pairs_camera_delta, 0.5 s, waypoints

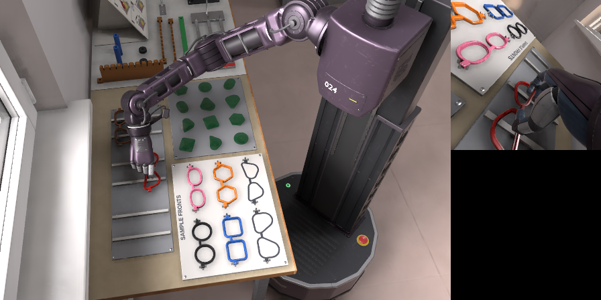R -213 54 1302, -1 59 81, 15 80 -58, 21, tips 14 16 90, 14 62 92, 6 37 63, -8 34 55, -18 33 50. Base. Camera 1119, 1 -58 -82

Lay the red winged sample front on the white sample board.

position x=-4 y=-2 z=+6 rotation rx=+0.2 ry=+0.0 rz=+0.1 grip=-1 thumb thumb_x=+0 thumb_y=+0 thumb_z=+0 index index_x=+0 index_y=+0 index_z=+0 middle middle_x=+0 middle_y=+0 middle_z=-1 ring ring_x=+0 ring_y=+0 ring_z=+0 little little_x=+0 little_y=+0 little_z=-1 | base forward=+0 left=+0 turn_left=+0.0
